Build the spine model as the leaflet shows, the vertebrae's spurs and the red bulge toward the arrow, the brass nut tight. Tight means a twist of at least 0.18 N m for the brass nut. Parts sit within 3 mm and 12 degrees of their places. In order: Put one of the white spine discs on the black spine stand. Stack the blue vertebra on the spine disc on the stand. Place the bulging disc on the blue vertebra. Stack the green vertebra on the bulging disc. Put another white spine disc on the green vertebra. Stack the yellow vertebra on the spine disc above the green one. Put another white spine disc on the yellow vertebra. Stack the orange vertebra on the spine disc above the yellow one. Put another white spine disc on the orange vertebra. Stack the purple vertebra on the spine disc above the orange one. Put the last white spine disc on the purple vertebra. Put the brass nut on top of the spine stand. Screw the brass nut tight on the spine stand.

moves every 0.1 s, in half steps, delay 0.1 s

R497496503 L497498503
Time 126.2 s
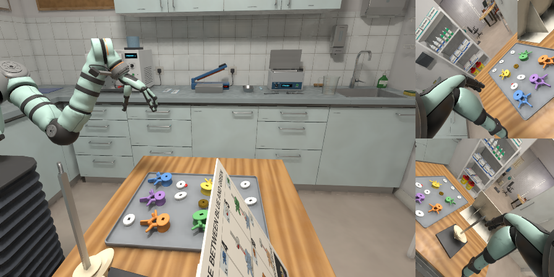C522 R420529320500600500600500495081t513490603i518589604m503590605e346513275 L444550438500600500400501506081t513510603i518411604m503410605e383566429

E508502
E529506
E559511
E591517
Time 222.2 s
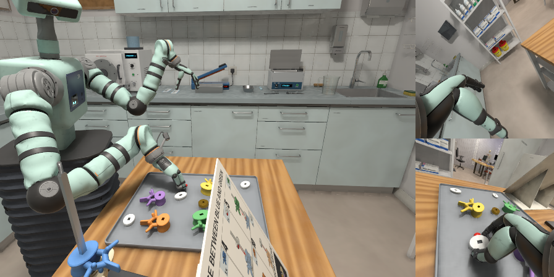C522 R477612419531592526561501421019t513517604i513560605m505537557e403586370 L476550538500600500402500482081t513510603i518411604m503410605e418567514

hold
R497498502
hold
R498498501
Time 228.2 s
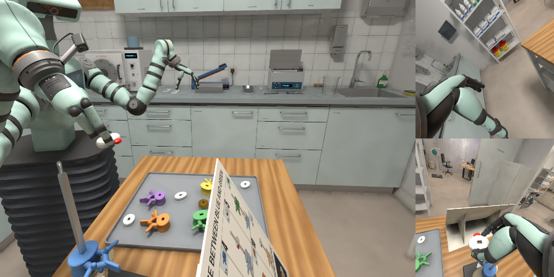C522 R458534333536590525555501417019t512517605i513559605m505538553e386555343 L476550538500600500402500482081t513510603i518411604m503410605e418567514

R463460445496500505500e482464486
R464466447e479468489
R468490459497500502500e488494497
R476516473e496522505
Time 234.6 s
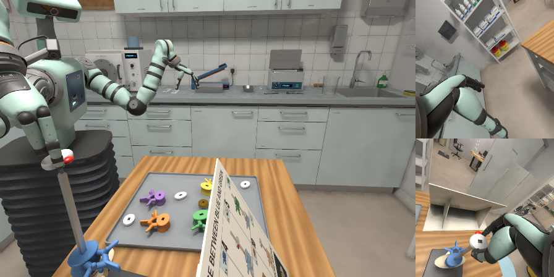C522 R449537320511599511565501424019t513517604i513559605m505537556e380547340 L476550538500600500402500482081t513510603i518411604m503410605e418567514

hold
hold
hold
R498496501
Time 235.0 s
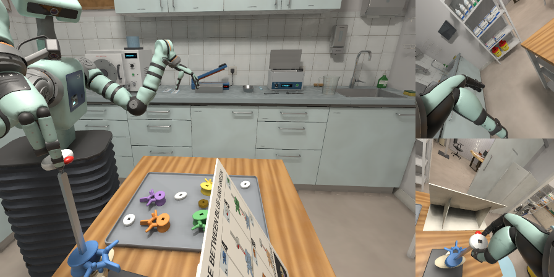C522 R449537320511599511565501424019t513517604i513559605m505537556e380547340 L476550538500600500402500482081t513510603i518411604m503410605e418567514

hold
hold
hold
Rt499505499m500500501
hold
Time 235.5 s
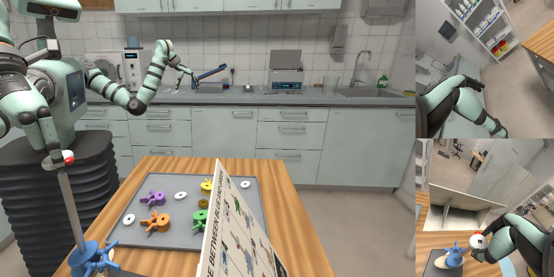C522 R450537320511599511565501424019t513517604i513559605m505537556e380547340 L476550538500600500402500482081t513510603i518411604m503410605e418567514

hold
R497498502
hold
R498498501
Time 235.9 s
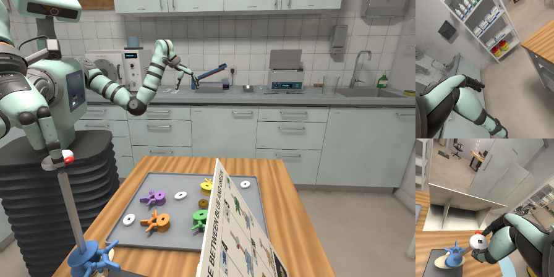C522 R450537320511599511565501424019t512517604i513559605m505537557e380547340 L476550538500600500402500482081t513510603i518411604m503410605e418567514

hold
R497500502
hold
hold
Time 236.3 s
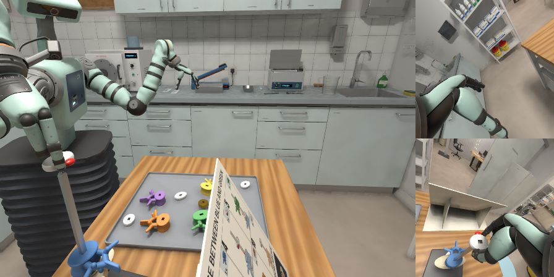C522 R450537320511599511565501424019t512517604i513559605m505537557e380548340 L476550538500600500402500482081t513510603i518411604m503410605e418567514

R497498502
hold
R497498502
R497498502
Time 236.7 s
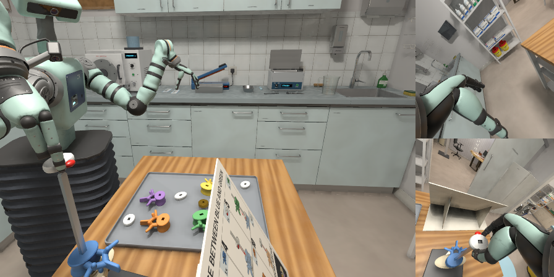C522 R450538320511599511565501424019t512517604i513559605m505537557e380548340 L476550538500600500402500482081t513510603i518411604m503410605e418567514

R497500502
hold
R497498502
R497498502
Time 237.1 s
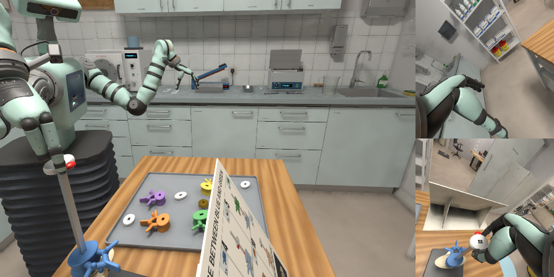C522 R450539320511599511565501424019t512517604i513559605m505537557e380549340 L476550538500600500402500482081t513510603i518411604m503410605e418567514

R497500502
Rt501505500
hold
hold
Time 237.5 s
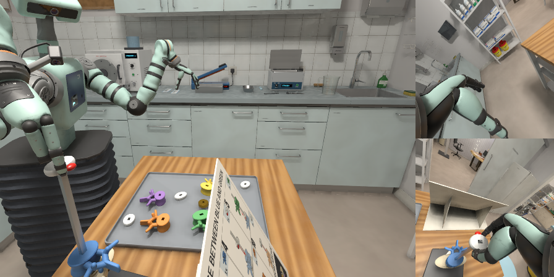C522 R450539320511599511565501424019t512517604i513559605m505537557e380549341 L476550538500600500402500482081t513510603i518411604m503410605e418567514

hold
R498498501500498500500
R498500501500496500500
R496502501500496500500
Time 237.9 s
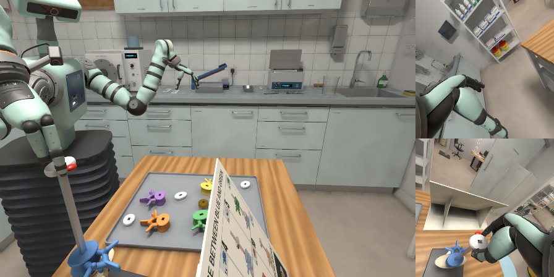C522 R450539320511599511567501425019t512517605i513559605m505537557e380550341 L476550538500600500402500482081t513510603i518411604m503410605e418567514

R496502501
R496500501
R497500502
R497500502
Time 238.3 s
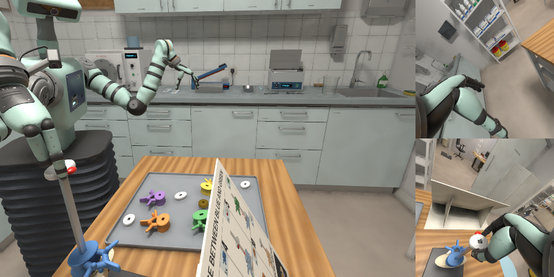C522 R450541319511599511567501426019t512517605i513559605m505537557e380551341 L476550538500600500402500482081t513510603i518411604m503410605e418567514

R497502502
R497502502
R497500502
R497500502
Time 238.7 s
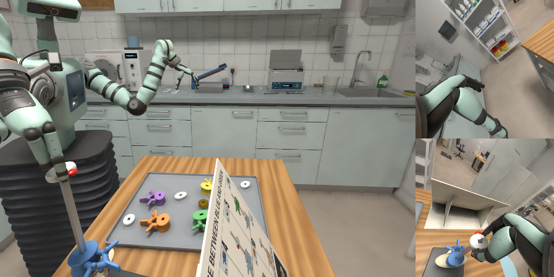C522 R450541319511599511567501426019t513517605i513560605m505537557e380552341 L476550538500600500402500482081t513510603i518411604m503410605e418567514

R497496502i500494499
Rt501506499i501493499m500500499
Rt500506499
hold
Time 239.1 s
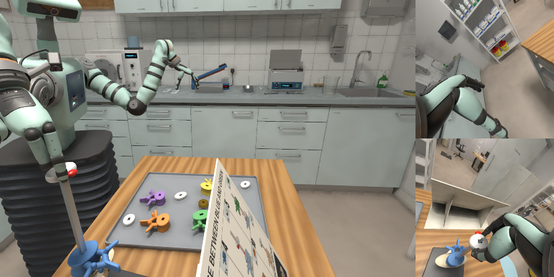C522 R450541319511599511567501426018t513518605i513559605m505537556e380551341 L476550538500600500402500482081t513510603i518411604m503410605e418567514

Rm500500499
hold
Rt500504499i500495499
hold
R497496502500504500500m500500501
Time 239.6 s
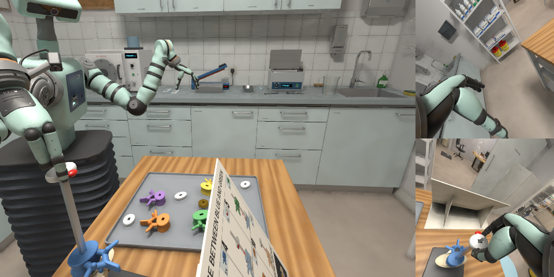C522 R450541320511599511567501426019t513517604i512560605m505537556e380551341 L476550538500600500402500482081t513510603i518411604m503410605e418567514

R497498502500506500500
R497498502500506500500
R497498502500506500500
hold
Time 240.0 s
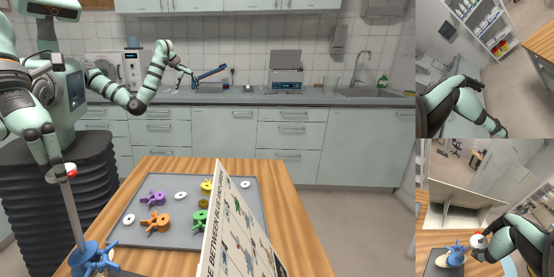C522 R450542319511599511564501423019t513517604i512560605m505537556e379551341 L476550538500600500402500482081t513510603i518411604m503410605e418567514

R497498502
R497500502
R497500502
R497500502
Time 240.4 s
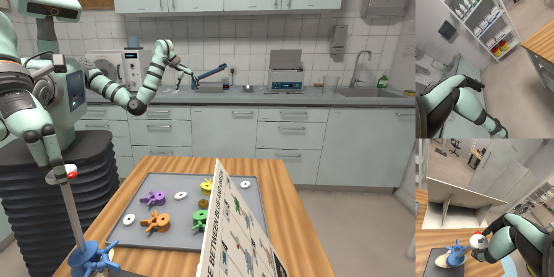C522 R450542319511599511563501423019t513517604i512560605m505537556e379551341 L476550538500600500402500482081t513510603i518411604m503410605e418567514

R497502502
R497502502
R497500502
R497500502
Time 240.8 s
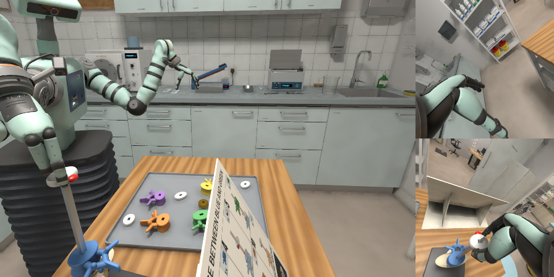C522 R450543320511599511563501423019t513517604i512560605m505537556e379552341 L476550538500600500402500482081t513510603i518411604m503410605e418567514

R497502502504500495500
R496502501507500490500
R494502499510500487500
R494502499510500487500
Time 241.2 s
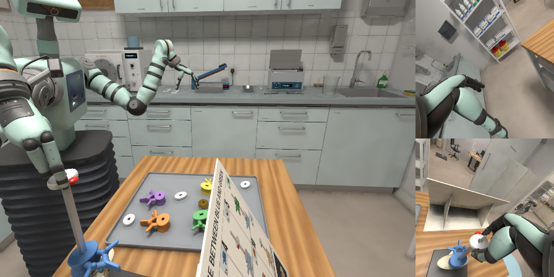C522 R450544319517597516563501423019t512517604i512560605m505537556e378556342 L476550538500600500402500482081t513510603i518411604m503410605e418567514

R496502501510500487500
R496504501510500487500
R494502502510500487500
R494504502510500487500e508530514
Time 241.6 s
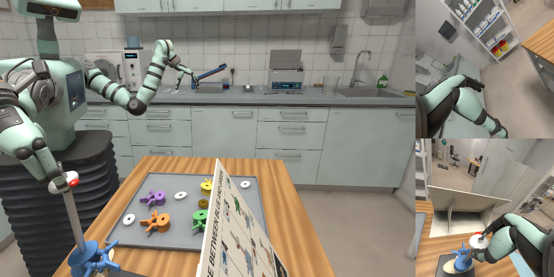C522 R449546319527593523564501423019t512518604i512560605m505537556e378561344 L476550538500600500402500482081t513510603i518411604m503410605e418567514

R497504502507500490500i501494499
R497506502t499505500i501493499
R497508502t499504500i501494499
R497508502
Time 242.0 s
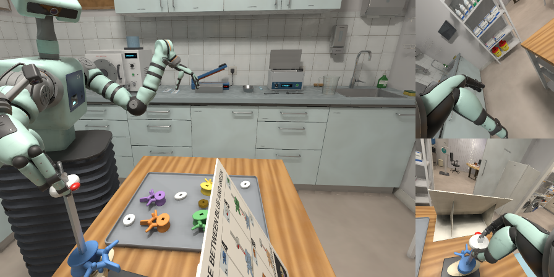C522 R449548319531591526564501423018t512518605i512560605m505537556e379565346 L476550538500600500402500482081t513510603i518411604m503410605e418567514

R497508502t500504499
R497508502i501493499
R497508502t501506499i501492499
R497510502i501491498m500500499
